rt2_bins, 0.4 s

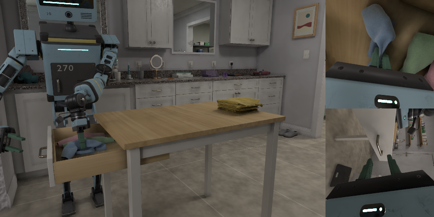R 543 -286 698, 64 74 -20, -1 26 97, 42. L 617 -43 671, 28 3 -96, -96 -9 -28, 6. Base. Camera 1630 -150 1017, -87 45 -18, 46 89 -1

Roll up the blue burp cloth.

0 128 128 128 128 128 128 158 128 125 147 127 131 123 239 128 128 128
